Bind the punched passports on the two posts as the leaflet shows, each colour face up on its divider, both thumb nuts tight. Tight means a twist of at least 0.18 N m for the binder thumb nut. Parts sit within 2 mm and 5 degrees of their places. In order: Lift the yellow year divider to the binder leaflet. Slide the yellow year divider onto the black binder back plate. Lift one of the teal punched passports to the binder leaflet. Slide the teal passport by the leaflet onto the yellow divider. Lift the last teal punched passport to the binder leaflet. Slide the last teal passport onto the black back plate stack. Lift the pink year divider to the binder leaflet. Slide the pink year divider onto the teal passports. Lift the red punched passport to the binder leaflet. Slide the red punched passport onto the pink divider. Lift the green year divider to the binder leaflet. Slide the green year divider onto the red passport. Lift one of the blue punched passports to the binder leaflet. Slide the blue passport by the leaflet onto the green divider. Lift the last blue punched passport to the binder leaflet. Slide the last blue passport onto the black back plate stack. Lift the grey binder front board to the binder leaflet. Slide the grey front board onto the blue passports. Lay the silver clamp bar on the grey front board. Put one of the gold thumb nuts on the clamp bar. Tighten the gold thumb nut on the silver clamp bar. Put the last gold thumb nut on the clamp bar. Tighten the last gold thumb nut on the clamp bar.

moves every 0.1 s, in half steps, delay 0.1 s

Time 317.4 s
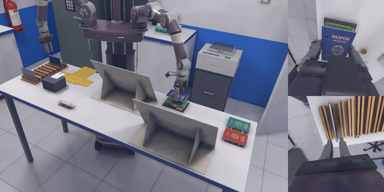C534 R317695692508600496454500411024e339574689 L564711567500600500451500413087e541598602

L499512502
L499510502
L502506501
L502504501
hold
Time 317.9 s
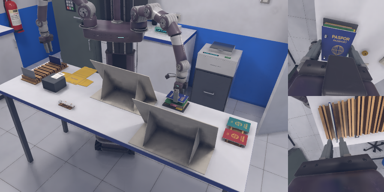C534 R317695692508600496454500411024e339574689 L565714567500600500451500413087e541601601

hold
hold
R500512500 L499502502
R500530500 L499508502
R500546500 L500512500
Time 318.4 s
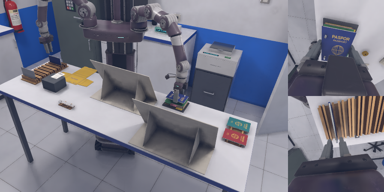C534 R317697692508600496454500411024e339575689 L564715567500600500451500413087e541601601

R499552502 L500512500
R499542502 L500510500
R502526501 L500508500
R502512501
L502500501
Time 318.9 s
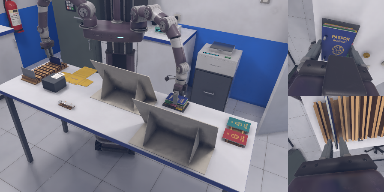C534 R317708692508600496454500411024e335584690 L564717567500600500451500413087e541604601

hold
R502498501500500500476 L502498501500500500514
hold
hold
hold
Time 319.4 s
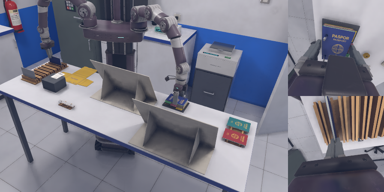C534 R317708692508600496454500411005e335585690 L565717567500600500451500413094e541604601

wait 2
R500490500 L499494502
R500478500 L499484502
R499456502 L497466503
R502436501 L493448506499502502500
R502416501 L479438515498506506500
R503406499 L462436528498510510500
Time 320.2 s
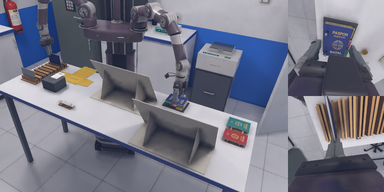C534 R317699692507600496454500411005e338577689 L564711567500600500451500413094e541598602

R509404495501502498500 L441442542497516516500
R518410488502506496500 L426448553496522520500
R538428471505510493500 L417454558495524522500
R556444454506514490500 L414456559497524523500
R571456441510518487500 L412456559497526523500
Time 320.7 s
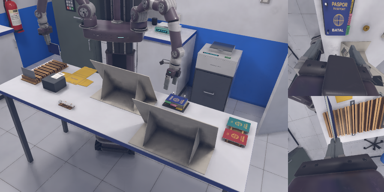C534 R321677689508600498450502413005e349558685 L548696578487599496439489422094e537578607

R578462433511520485500 L412456559497526523500
R583466431511520485500 L412456559497524523500
R585466432511522485500 L412456559497524523500
R585468432510522487500 L415456553495522522500
R584468434510522487500 L420460545496520520500
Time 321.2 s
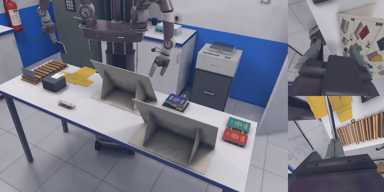C534 R342667672519598506437517424005e361548672 L525685593468595497426474438094e530566615

R584466434511520485500 L424464535497518516500
R583466431511522485500 L427466528498516514500
R583468431511522485500e524490480 L427466524498516514500e471476503
R586468434511522485500e540488467 L427466524498516514500
R592474441511524483500 L429466524498514514500
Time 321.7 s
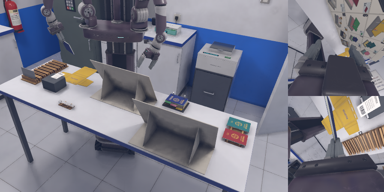C534 R363658654531594513427532440005e373542661 L505676601456590500422462451094e521558619

R599482450511526483500 L428468526498514514500
R602488463514528482500 L429466524496514514500
R607492471515530480500 L426466525496514514500
R611496473515530480500 L427466524498514514500
R614498472515530480500 L429466524497514516500
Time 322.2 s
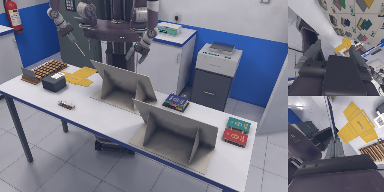C534 R389654643546587517421549463005e381541653 L486668607447585504421453462094e511552622

R613496474515530480500 L431468525497514516500
R613496474515532480500 L431468525496514514500
R611496473515532480500 L429468524496514514500
R609496472515530480500 L429468524496516514500
R603496472514528482500 L429470524498514514500
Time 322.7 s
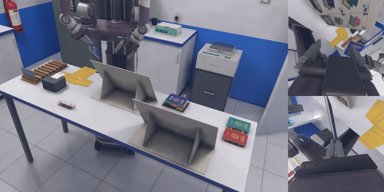C534 R419654635563577515424564492005e390544645 L468660612439579509422443473094e501548627

R593496474511526483500 L432474523499512513500
R568496483510522487500 L441486521498510510500
R541496489506514492500 L451500518499508508500
R519496495502508494500 L465508511
L478510506
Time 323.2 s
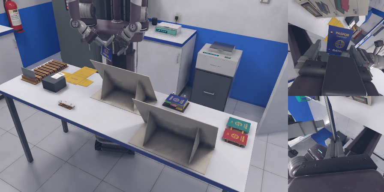C534 R440654630573568510432572513005e398547639 L452655617434574514425436482094e493547630

L490506502499500502500
hold
L501500503
hold
hold
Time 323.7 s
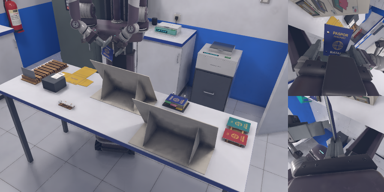C534 R440653630574567509433573515005e398547639 L449657618433573515426435483094e491549629

hold
L497502503
L493506501
L488512503
L485514505497500501500
L485514505
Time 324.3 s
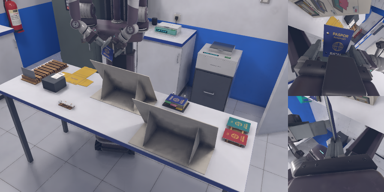C534 R440653630574567509433573515005e398547639 L447659618433573515426435482094e490550628

L488512503
L492508503
L495504502
hold
hold
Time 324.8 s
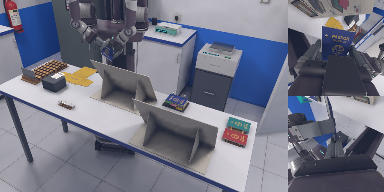C534 R440653630574567509433573515005e398547639 L444662618433573514426435483094e488553627

hold
L501500503500500500482
hold
hold
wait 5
R501498503500500500519
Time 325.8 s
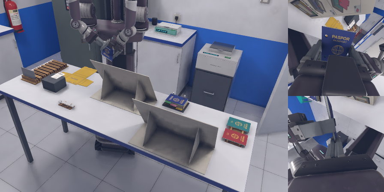C534 R440654630574567509433573515005e399547639 L444662618432572514426435483087e488553627

hold
hold
hold
R497496501
R489490500
R473482502497498501500
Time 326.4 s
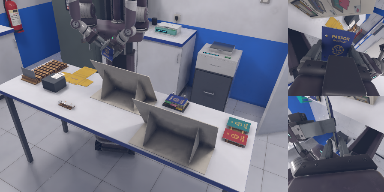C534 R440653630574567509433573515024e398547639 L444662618433573514426435483087e488553627

R455474505497496503500
R435476510495490507500 L506500500501498498500
R417484517492484510500 L519502497502496496500
R403494524488478512500 L539508490502492494500
R394500529485474515500 L562516481502488490500
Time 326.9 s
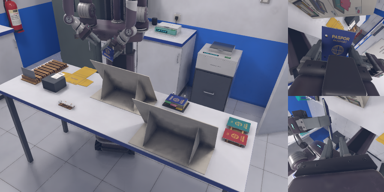C534 R426648631571570510429570507024e392542645 L446662618433573513426436482087e489553626

R392504530484470517500 L583522474503486488500
R390504530485470520500 L595526470503484484500
R388504529485470520500e489494515 L600526468503482482500e556504476
R388504529485470520500 L602528469503482482500
R390504530486470518500 L604528470503482482500
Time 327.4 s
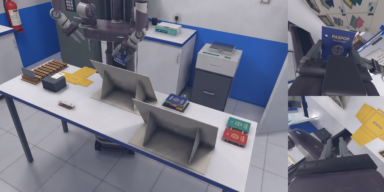C534 R397649638558581514422559480024e383540652 L467668612439579507423444470087e501554622

R389506531486472518500 L602526469503482482500
R389508527485472520500 L602524469503482482500
R389510523486472518500 L604526470503482482500
R390516514487472516500 L604526470505482483500
R390526504487476516500 L604526470505482483500
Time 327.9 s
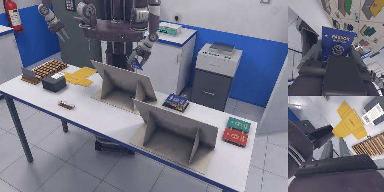C534 R368651644542590513423543453024e374541657 L494675604450587501422456456087e517557618

R392536494489478517500 L601528466503480482500
R392540489489478515500 L600530459504480480500
R393542487489478515500 L597530454504480480500
R393542487487480514500 L593532448505478478500
R393542487487480514500 L590534445503476477500
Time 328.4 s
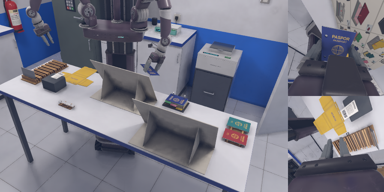C534 R340660642529595510430528434024e360549655 L520682595464593498426470440087e529563615

R392540489487480514500 L590534445503476477500
R392540489487480514500 L589534442503476477500
R394540488487480514500 L589534442505476478500
R394542488487480514500 L589532442505474478500
R393544485487480514500 L589532442503476477500
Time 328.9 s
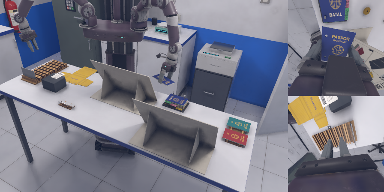C534 R312670638518598504441514420024e345563654 L543692581482598498436486424087e536574608

R401548487489482515500 L583534448503478477500
R418552489490486513500 L571538456501480481500
R440560492492490510500 L553540468502486486500
R466566499495494507500 L533540479499492491500
R485560500 L517534490
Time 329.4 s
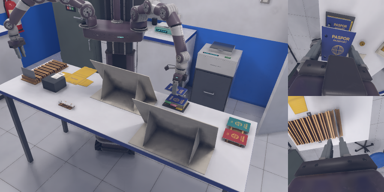C534 R289684635509600497452502412024e334582654 L562702569497600500450499413087e541588603

R496544500498498504500 L506522496
R500526500 L503512499499500497500
hold
L502500501500500500500
hold
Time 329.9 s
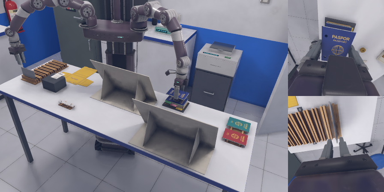C534 R287694635508600496454500411024e332591653 L564707567500600500451500413087e541594602

hold
hold
L499500502
L499502502
L501506503
L502508501
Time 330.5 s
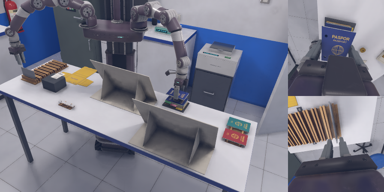C534 R287694635507600496454500411024e332590653 L564708567500600500451500413087e541595602

L502510501
L500510500
L501510503
L501510503
L501510503
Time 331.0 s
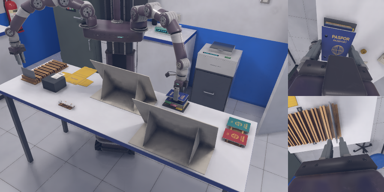C534 R287694635507600496454500411024e332590653 L564711567500600500451500413087e541597601

L500510500
L500510500
L501508503
L501506503
hold
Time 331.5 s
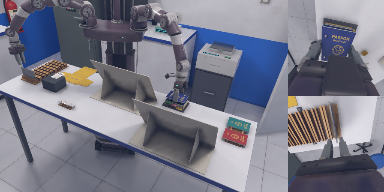C534 R287694635507600496454500411024e332590653 L564713567501600500451500413087e541600601

L502500501500500500500
L501500503
L501500503499500502500
hold
hold
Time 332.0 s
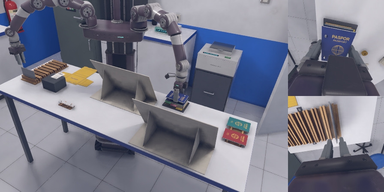C534 R287694634507600496454500411024e332590653 L565713567501600500451500413087e541599601

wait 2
L500500504
L500498504
L501498503
L501502503
L501504503
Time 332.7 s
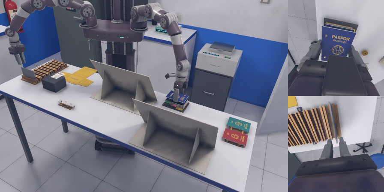C534 R287694635507600496454500411024e332590653 L564713567500600500451500413087e541599601

L499504502
L499504502
hold
hold
R501514503 L501500503
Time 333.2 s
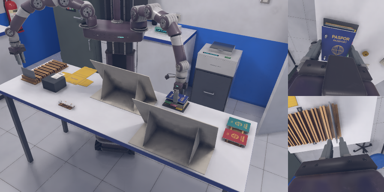C534 R287694635507600496454500411024e332590653 L564714567500600500451500413087e541600601

R501530503 L501502503
R501546503 L499504502
R501552503 L499508502
R501544503 L499508502
R499528502 L501504503
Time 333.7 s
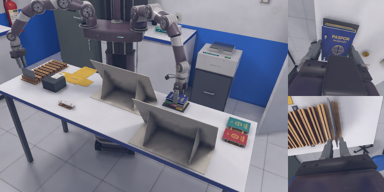C534 R287703635508600496454500411024e331598653 L564716567500600500451500413087e541602601

L501502503
hold
R502498501
R502498501500500500476 L499498502500500500514
hold
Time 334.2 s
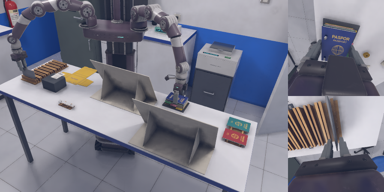C534 R287707635507600496454500411024e330601653 L565716567500600500451500413087e542603601

hold
L502498501
hold
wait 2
R501490503 L501494503
R501478503 L501484503
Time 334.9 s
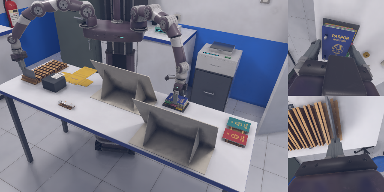C534 R287707635507600496454500411003e330601653 L564716567500600500451500413094e542602601

R501456503 L498468504499502502500
R502436501 L492452508498502504500
R502414501 L477442519498506506500
R504404502 L459440530498512510500
R512402503501502498500 L436444543497518516500
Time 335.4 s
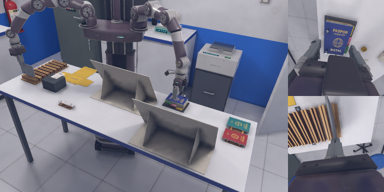C534 R287694635507600496454500411003e332590653 L562707569499600499449498414094e541592602

R524410504502504496500 L422450552496522520500
R551426508505508493500 L415454558495524522500
R574444514508514490500 L414456559497524523500
R595456516512516488500 L414456559497524523500
R606464516513518486500 L414454559497526523500
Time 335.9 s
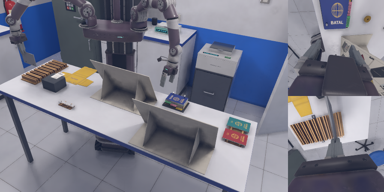C534 R297673636509600498448503415003e340570654 L542694581483598496435486425094e536575608

R610466516513520486500 L416454560497526523500
R610468516513520486500 L417454558497524523500
R613468515513520486500 L420458551495520522500
R615468516512520488500 L424462542496518520500
R614468518510518487500 L430466533497516516500
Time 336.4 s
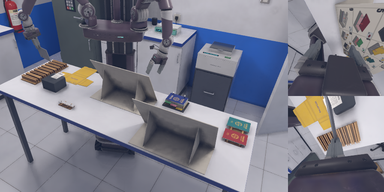C534 R325665640520598507436518426003e353555654 L520683595465594498425470441094e529563616

R612468517511518485500 L433468526498516514500
R610468516513520486500 L434470522499514513500
R611470514513520486500 L436470523499514513500
R611470510513520486500 L437470521497512512500
R612474506513522484500 L437470521497512512500
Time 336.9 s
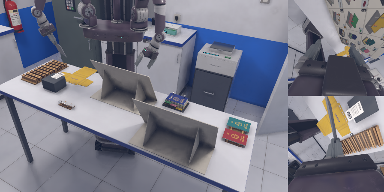C534 R353657644531594512426532440003e368545656 L503674602454589501422460452094e521557619

R614480498513524484500 L437472521497514512500
R614488487513526484500 L437472521496514514500
R613494480514526482500 L434472522496512514500
R613496478514526482500 L435470520499512513500
R612498476514528482500 L436470523499512513500
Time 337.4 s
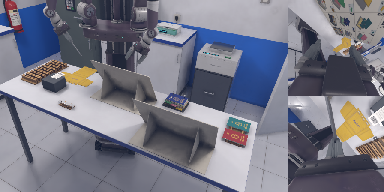C534 R383653643545588516421548462003e379541654 L486667607446584504421451462094e511552623

R612498476514528482500 L437470521497514512500
R612498476514528482500 L437470521497514512500
R612498476512528481500 L437468521497512512500
R610498475512530481500 L436468523496512514500
R609498474514530482500 L436470523498512514500
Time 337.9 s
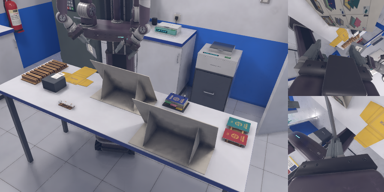C534 R412653636560578516422562488003e387542647 L469660612440579509422444472094e502548627

R603498476514526482500 L437474521499512513500
R594498477511524483500 L439480520497512512500
R571498482507520488500 L445492518498510510500
R543498490506514492500 L454502516500506506500
R521498496 L468508510
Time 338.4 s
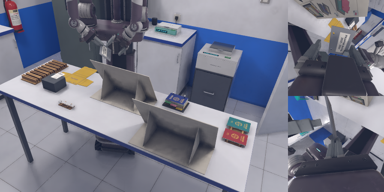C534 R437653630572569510431571512003e397546640 L453655617434574514425436482094e494547630

L480510507
L490508502499500502500
R499498502
hold
hold
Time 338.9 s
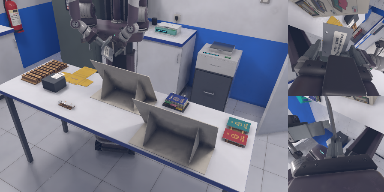C534 R440653630574567509432572515003e398547639 L448657618433573515426435482094e491549629

hold
L499500502498500504500e501502492
L497502503499498508500e502508486
L497506503500498511500
L497510503499498513500
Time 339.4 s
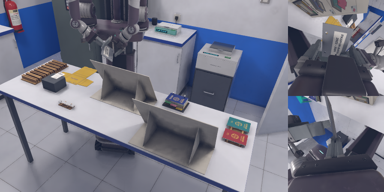C534 R440653630574567509432572515003e398547639 L448657618430570514429432482094e491550627

L494510504499498513500
L491510505498498510500
L491510505
L490508504
L490504502501500498500
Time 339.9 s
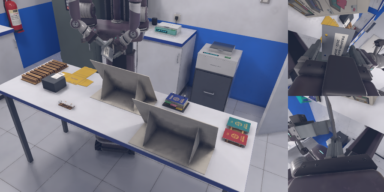C534 R440653630574567509432572515003e398547639 L446660618425564512434427482094e492555624

L495502502500500494500
L497500503499502491500
L497500503499502491500
L499502502499502491500
L499502502499502491500
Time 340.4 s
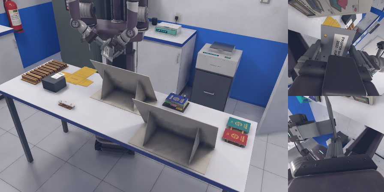C534 R440653630574567509432572515003e398547639 L444661618429569513430431483094e489554625

L499502502500502494500
L499500502502500496500
hold
hold
hold
L501498503500500500486
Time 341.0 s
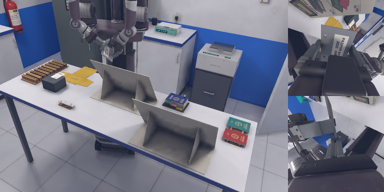C534 R440653630574567509432572515003e398547639 L444662619432572514427434483094e488553625

hold
hold
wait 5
R502500501500500500521
hold
hold
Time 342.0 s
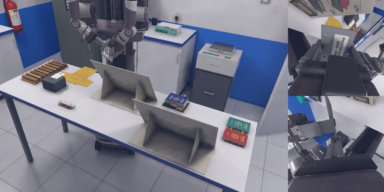C534 R440653630574567509432572515008e398547639 L444662619432572514427434483091e488553625

R499498502
R495494502
R490488502
R479484498499498502500
R466480492497496503500
